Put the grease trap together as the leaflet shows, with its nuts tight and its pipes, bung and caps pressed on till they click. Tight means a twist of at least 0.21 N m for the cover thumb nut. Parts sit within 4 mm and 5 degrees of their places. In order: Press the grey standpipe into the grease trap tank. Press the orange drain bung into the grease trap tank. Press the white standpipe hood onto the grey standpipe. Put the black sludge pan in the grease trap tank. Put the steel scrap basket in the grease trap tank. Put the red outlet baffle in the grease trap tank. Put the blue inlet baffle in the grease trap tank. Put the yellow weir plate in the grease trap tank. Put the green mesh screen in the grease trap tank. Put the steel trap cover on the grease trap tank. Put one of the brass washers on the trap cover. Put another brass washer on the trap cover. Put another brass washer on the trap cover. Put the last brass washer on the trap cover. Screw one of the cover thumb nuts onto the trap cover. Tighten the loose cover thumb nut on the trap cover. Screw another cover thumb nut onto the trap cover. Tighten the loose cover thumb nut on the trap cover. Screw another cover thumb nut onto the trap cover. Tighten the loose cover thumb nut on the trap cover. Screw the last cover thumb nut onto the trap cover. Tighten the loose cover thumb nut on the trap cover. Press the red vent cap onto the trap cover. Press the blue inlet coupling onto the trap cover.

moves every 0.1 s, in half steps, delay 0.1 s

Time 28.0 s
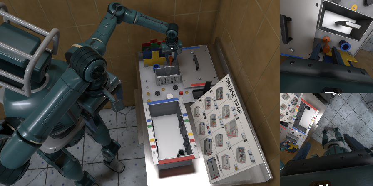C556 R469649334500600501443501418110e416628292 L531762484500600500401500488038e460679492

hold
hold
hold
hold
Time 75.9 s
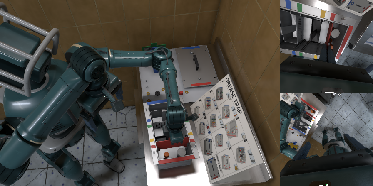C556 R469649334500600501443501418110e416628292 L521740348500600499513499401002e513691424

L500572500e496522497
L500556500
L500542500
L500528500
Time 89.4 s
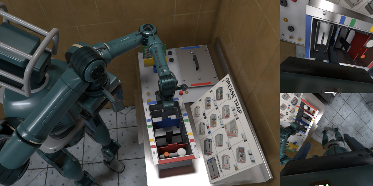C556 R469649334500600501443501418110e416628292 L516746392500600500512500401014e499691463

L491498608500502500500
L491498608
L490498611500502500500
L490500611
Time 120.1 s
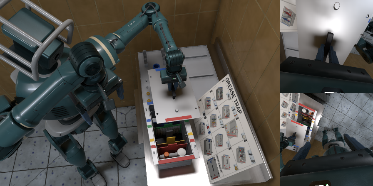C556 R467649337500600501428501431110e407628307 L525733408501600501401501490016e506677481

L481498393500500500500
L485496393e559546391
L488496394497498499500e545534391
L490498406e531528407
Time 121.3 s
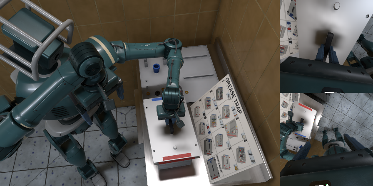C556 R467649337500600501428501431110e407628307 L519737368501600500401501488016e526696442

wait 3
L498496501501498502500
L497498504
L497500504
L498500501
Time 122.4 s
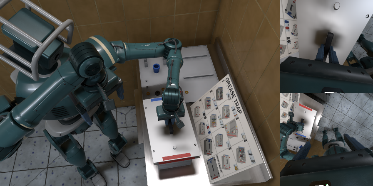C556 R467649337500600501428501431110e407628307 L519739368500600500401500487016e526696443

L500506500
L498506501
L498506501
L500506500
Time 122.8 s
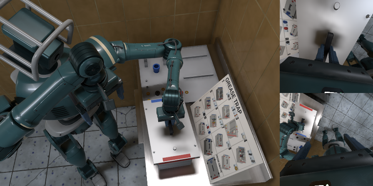C556 R467649337500600501428501431110e407628307 L519741368500600500401500487016e525697443

L500506500
L500506500
L500506500
L498506501
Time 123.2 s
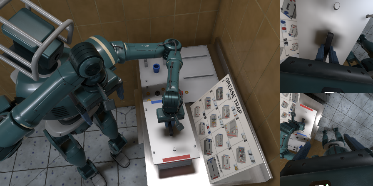C556 R467649337500600501428501431110e407628307 L519744368500600500401500487016e525698443

hold
L500496500
hold
hold
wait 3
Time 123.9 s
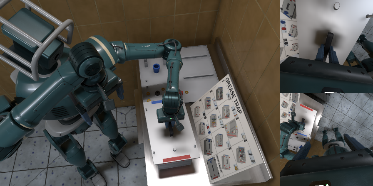C556 R467649337500600501428501431110e407628307 L519745368500600500401500487016e525698443

L497500499500500500516
hold
hold
hold
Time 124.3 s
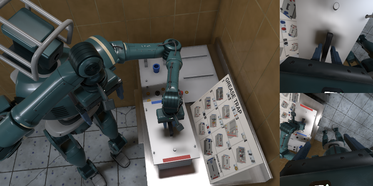C556 R467649337500600501428501431110e407628307 L519745368500600500401500487032e525698443

hold
L500490500
L500476500
L507462505500496500500
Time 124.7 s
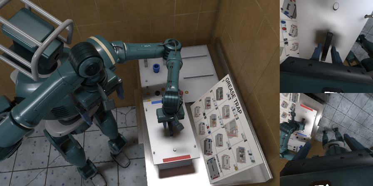C556 R467649337500600501428501431110e407628307 L519743368500600500401500487032e525698443

L520452512500490500500
L538464525500482500500
L553490538500474500500
L561510548500468500500
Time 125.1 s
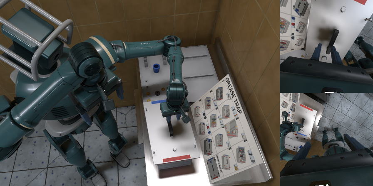C556 R467649337500600501428501431110e407628307 L525735372500600500403500477032e525695445

L563516553500464500500
L560520555500462500500
L556522557500464500500
L551522559500464500500
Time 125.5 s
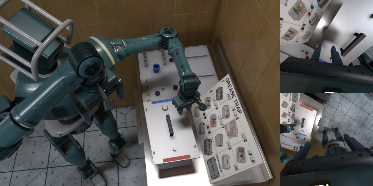C556 R467649337500600501428501431110e407628307 L538739384499600500412500452032e522692456

L546522564499464498500
L540522565499464498500
L537524567500464500500
L533524568500466500500
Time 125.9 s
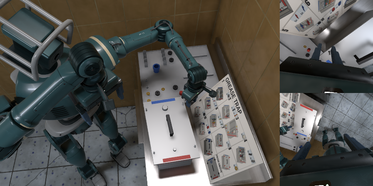C556 R467649337500600501428501431110e407628307 L548744398500600500429500430032e518689466

L528522571502464499500
L522522574502464499500
L520522578500464500500
L516522579500464500500
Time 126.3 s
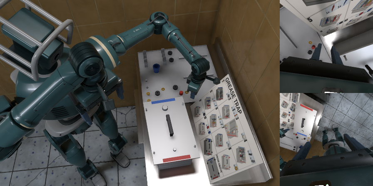C556 R467649337500600501428501431110e407628307 L553749412500600500448500415032e512684474

L509522579500466500500
L505524580500466500500
L503526580500466500500
L500546561499474498500
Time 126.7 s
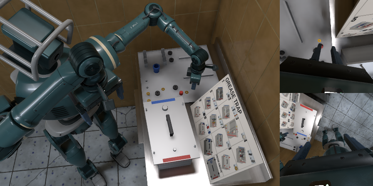C556 R467649337500600501428501431110e407628307 L556755432499600500476500403032e506676481

L500572538499484498500
L498580519
L501572506
L500552500
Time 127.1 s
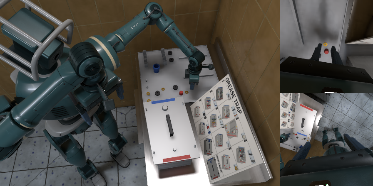C556 R467649337500600501428501431110e407628307 L556768439500600499486499401032e505676482

L500530500
L500518500
L500510500
hold
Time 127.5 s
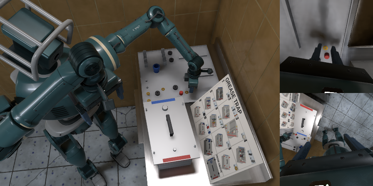C556 R467649337500600501428501431110e407628307 L556777439500600499486499401032e507679480

L500500500
hold
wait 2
L494508501
L487518500
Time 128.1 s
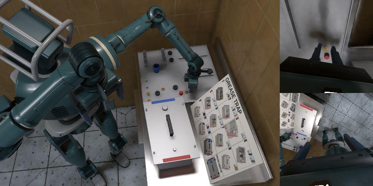C556 R467649337500600501428501431110e407628307 L556777439500600499486499401032e508679480

L480526501503500501500
L480530501
L485524501
L494516501
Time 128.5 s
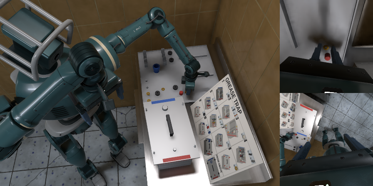C556 R467649337500600501428501431110e407628307 L552782439500600501486500401032e508680479

L498510501
L498506501
hold
L500502500
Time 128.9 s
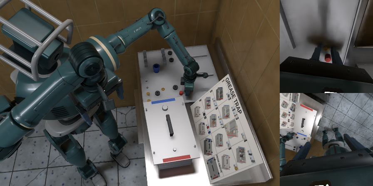C556 R467649337500600501428501431110e407628307 L551785439500600500486500401032e508681479

hold
hold
L500502500500500500468
hold
hold
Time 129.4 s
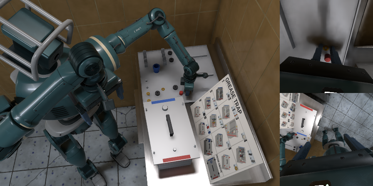C556 R467649337500600501428501431110e407628307 L551785439500600500486500401022e508681479

hold
L501498502
L501488502
L501472497
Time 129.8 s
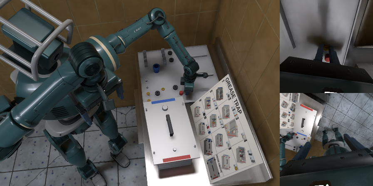C556 R467649337500600501428501431110e407628307 L551784439500600500486500401019e508681479

L502450483500498500500
L507434465500496500500
L511440438500496500500
L515454416500494500500
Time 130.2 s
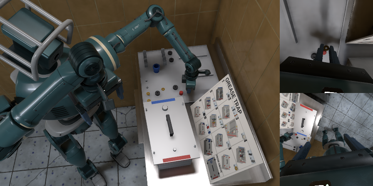C556 R467649337500600501428501431110e407628307 L552773434500600501488501401019e507678480

L516466404501492502500
L515468402501492502500
L510466402500492500500
L507466404499492498500e533530447
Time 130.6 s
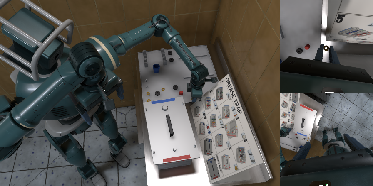C556 R467649337500600501428501431110e407628307 L555765415499600501493501400019e513686473

L503466402499492498500
L502464400500492500500
L500468403500492500500
L497466403498494501500
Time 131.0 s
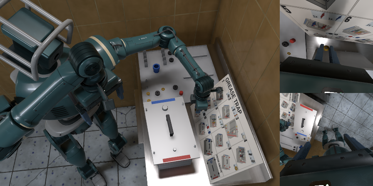C556 R467649337500600501428501431110e407628307 L556757391500600501500501400019e520693460

L493466403500494500500
L491466404500492500500
L488466403499492498500e518502417
L484466403499492498500e514494414
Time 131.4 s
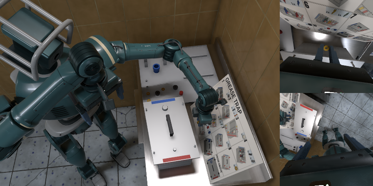C556 R467649337500600501428501431110e407628307 L555750373500600501504501400019e526697442

L481466406500492500500
L480468409498494501500
L483476423498494501500
L487488444
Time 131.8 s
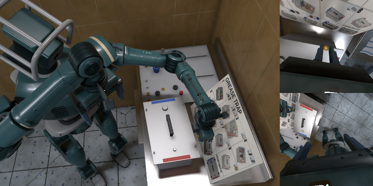C556 R467649337500600501428501431110e407628307 L550742349499600500511500401019e527696423

L492504471499498498500
L497516490
L499516498500500500500
L500508500
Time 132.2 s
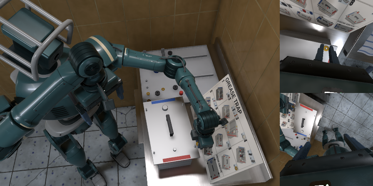C556 R467649337500600501428501431110e407628307 L549743344500600500512500401018e527697416

hold
hold
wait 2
L500502500
hold
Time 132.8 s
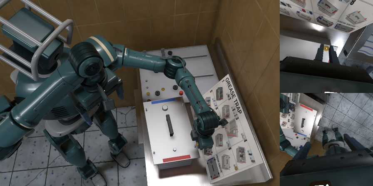C556 R467649337500600501428501431110e407628307 L549744344500600500512500401018e527697416

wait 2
L498500501
L494500501
L489500501
L488500499
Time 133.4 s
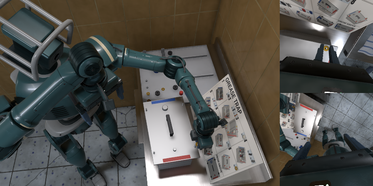C556 R467649337500600501428501431110e407628307 L548744344500600500512500401018e527697416

L488502499
L493504499
L498506501
L500508500
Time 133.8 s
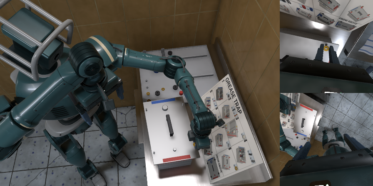C556 R467649337500600501428501431110e407628307 L546744344500600500512500401018e527698417

L500510500
L500512500
L500512500
L500512500
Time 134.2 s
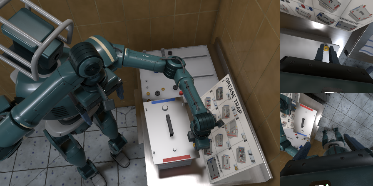C556 R467649337500600501428501431110e407628307 L546746344500600500512500401018e526699417

L500510500
L500510500
L500512500
L500512500
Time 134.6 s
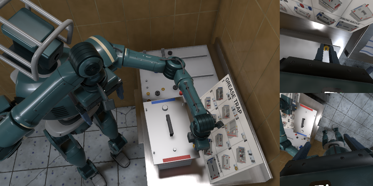C556 R467649337500600501428501431110e407628307 L546749344500600500512500401018e526700417

L500510500
hold
hold
hold
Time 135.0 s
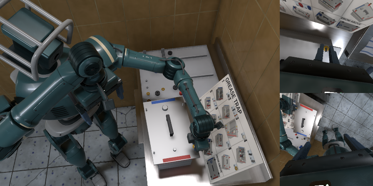C556 R467649337500600501428501431110e407628307 L546750344500600500512500401018e526700417

L500502500500500500514
L500502500500500500513
hold
hold
L500498500
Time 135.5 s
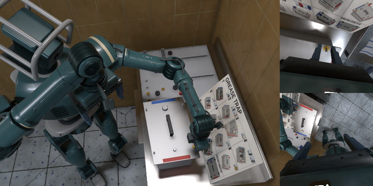C556 R467649337500600501428501431110e407628307 L546750344500600500512500401031e526700417

L500484500
L502464499
L500444500
L498440501
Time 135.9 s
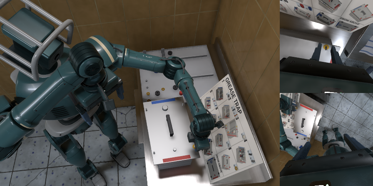C556 R467649337500600501428501431110e407628307 L546747344500600500512500401031e526699417

L500456500
L500476500
L499488498
L500494500
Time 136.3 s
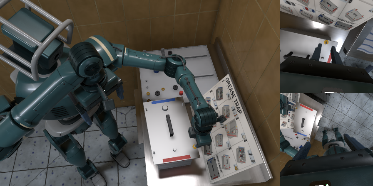C556 R467649337500600501428501431110e407628307 L546737344500600500513500401031e527695416

L500496500
hold
hold
hold
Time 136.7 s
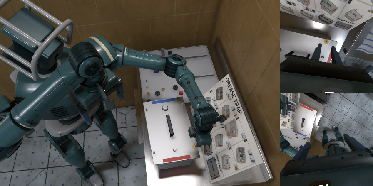C556 R467649337500600501428501431110e407628307 L546736344500600500513500401031e527695416

B494496500
B483489500
B470480500
B462475500
